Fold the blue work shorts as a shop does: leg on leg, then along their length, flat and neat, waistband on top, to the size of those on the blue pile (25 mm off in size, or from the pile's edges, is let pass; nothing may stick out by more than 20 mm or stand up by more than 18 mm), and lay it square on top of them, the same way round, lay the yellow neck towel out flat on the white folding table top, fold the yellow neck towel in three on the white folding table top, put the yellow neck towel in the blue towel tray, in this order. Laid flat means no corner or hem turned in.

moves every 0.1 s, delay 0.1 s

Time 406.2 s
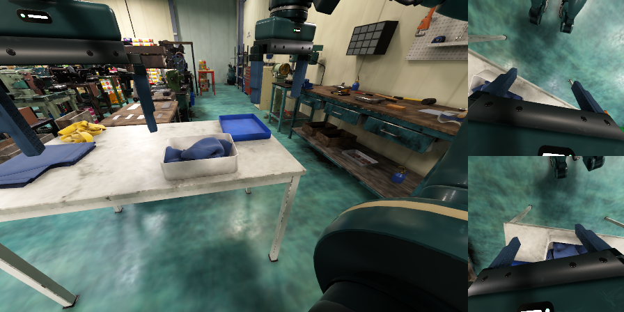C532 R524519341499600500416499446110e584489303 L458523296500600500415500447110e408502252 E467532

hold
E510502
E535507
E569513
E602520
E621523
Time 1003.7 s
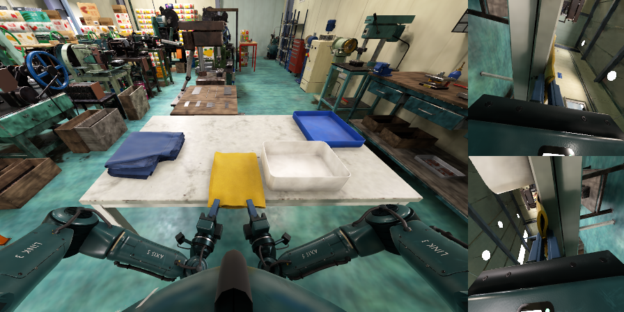C540 R514626334479503598500600497008e589585291 L485625335520502598501400502008e411585289 E500540

R501470502487500500500e516475508 L500470501486500500500e485476508
R502469502487500500500 L500469500487500500500
R501468502487500500500 L500469500487500500500
R500469502487500500500 L500470501487500500500
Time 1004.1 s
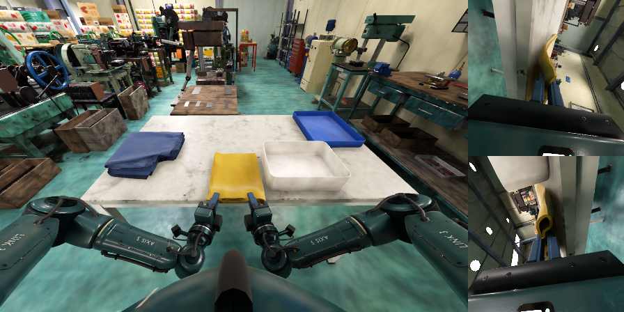C540 R515615335479519596500598481008e595577294 L485615336520518596501402519008e405577291 E500540

R500470502487500500500e508474507 L500471503487500500500
R500472503487500500500 L500472505487500500500
R500472503487500500500 L499471506487500500500e494472508
R500473503487500500500 L499471505487500500500
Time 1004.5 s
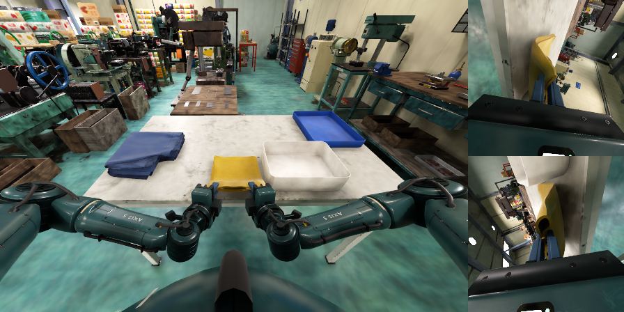C540 R515604336479534592500594466008e599566296 L485604336520534592501406534008e401568294 E500540

R500472502489500500500 L500470504490500500500
R500471503492500500500 L500470504492500500500
R500471503493500500500e502476504 L500471504493500500500
R500472504493500500500 L500471504494500500500
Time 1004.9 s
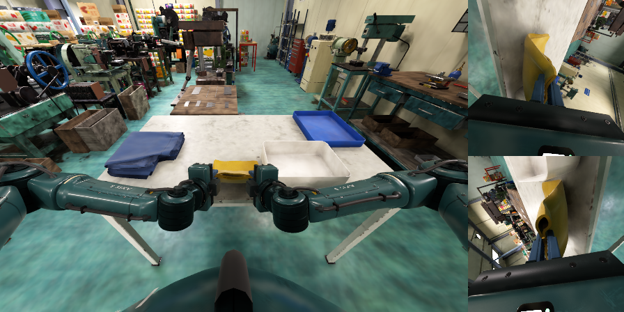C540 R514590337478549584501586450008e601557298 L485590338520549585501413550008e400557296 E500540

R499471504493500500500 L500471503494500500500
R499472505494500500500 L499472503494500500500
R499472505494500500500 L499473504494500500500e500476502
R500472505494500500500 L499473505494500500500
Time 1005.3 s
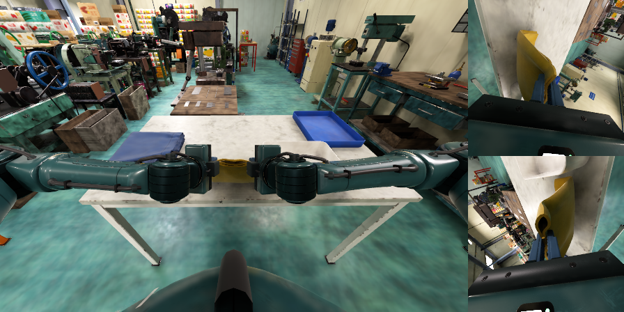C540 R514579339478557579501581442008e601548299 L485578340520556580501418557008e399549297 E500540

R500472504496500500500 L500472505495500500500
R500472505497500500500 L500472504
R499473506 L501473505498500500500
R499473507 L501474506
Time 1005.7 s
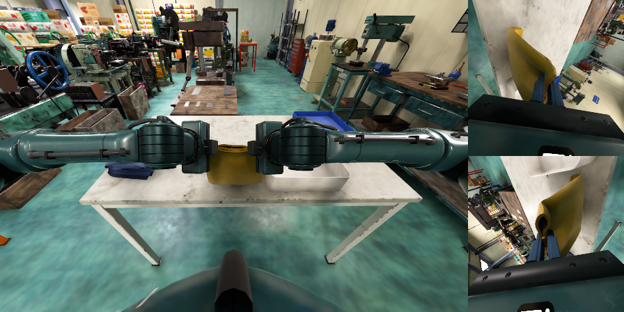C540 R514568341478562576501578437008e601541300 L485567342520561577501422562008e399541298 E500540

R500473507499501500500e499482500 L501474506
R501473506498500500500 L500474505499500500500
R500473505 L500473505
R500473505499500500500 L500472505499500500500
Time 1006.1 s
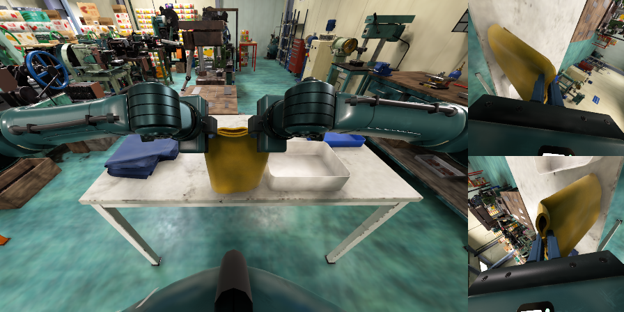C540 R514555343479563575501577436008e600533300 L485555344520562576501423563008e400535298 E500540

R499473505 L500473505e503483500
R499471505501500500500 L499471505500500500500
R500472505 L500472504501500500500
R501473504501500500500 L500473504502500500500
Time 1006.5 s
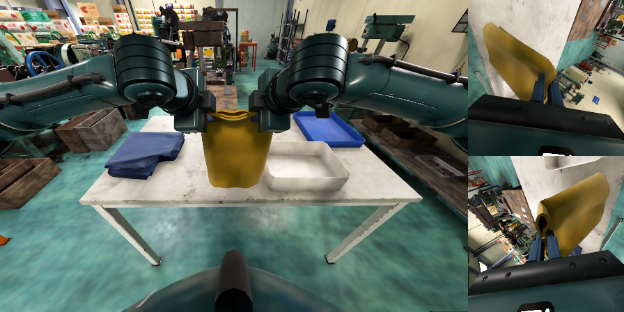C540 R514545345478563575501577436008e599528300 L485545346520563575501423564008e402529298 E500540

R500475504502500500500 L500475505
R500479503 L499478504501500500500
R500487501 L499486502501500500500
L500495501
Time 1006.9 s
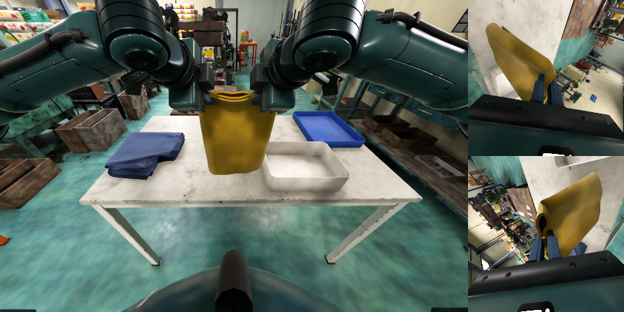C540 R514534347478561576501578437008e597523300 L485534348520561577501422562008e403524298 E500540

hold
hold
hold
hold
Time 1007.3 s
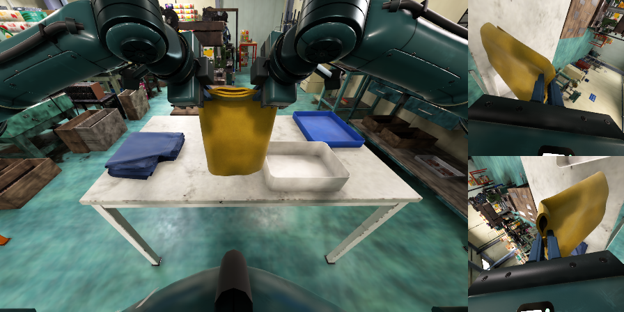C540 R514533347478561576501578438008e597523300 L485533348520560577501421562008e403524298 E500540

hold
hold
hold
hold
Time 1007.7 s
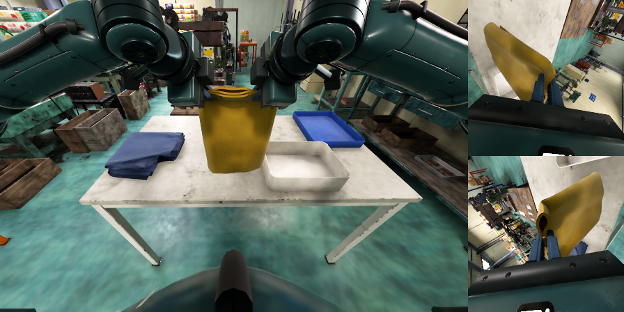C540 R514533347478561576501578438008e597523300 L485533348520560577501421562008e403524298 E500540

B502498500
B503495500
B505491499
L501500500 B507488498
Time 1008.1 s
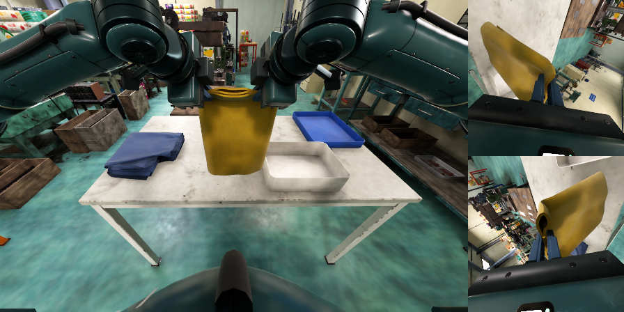C540 R514533347479561576501578438008e597523300 L485533348520560577501421562008e403524298 E500540

B509485498
B511483498
B513480498
B515476498
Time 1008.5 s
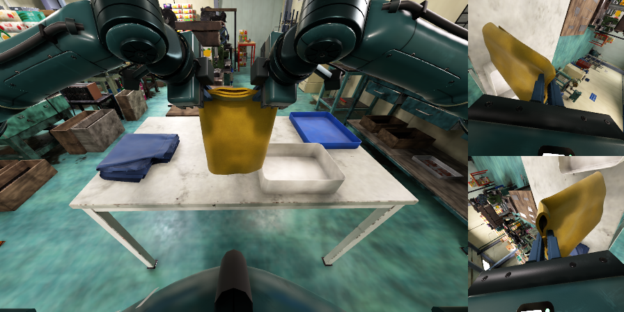C540 R514533347478561576501578438008e597523300 L485533348520560577501421562008e403524298 E500540

B516473498
B517471497
B519469497
B520467496
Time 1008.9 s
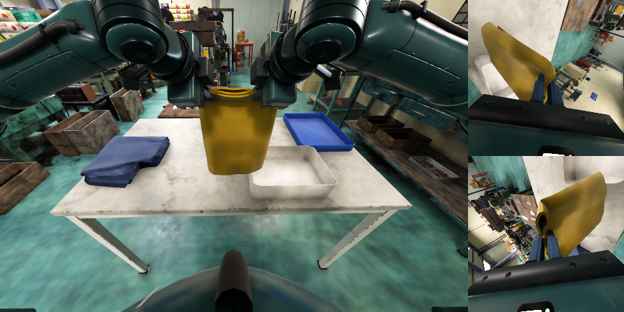C540 R514533347478561576501578438008e597523300 L485533348520560577501421562008e403524298 E500540

B522464496
B522463496
R500500500 B523462497
B524461496
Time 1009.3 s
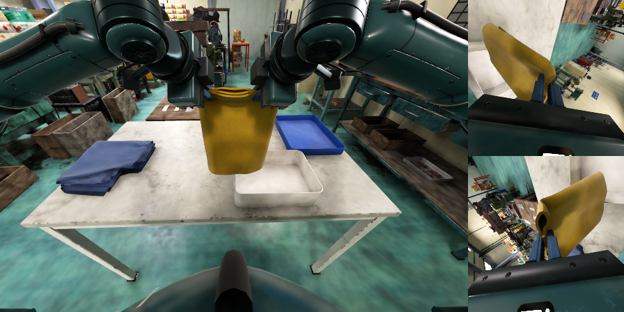C540 R514533347478561576501578438008e597523300 L485533348520560577501421562008e403524298 E500540

B524460496
B524459496
B525459496
B526459496
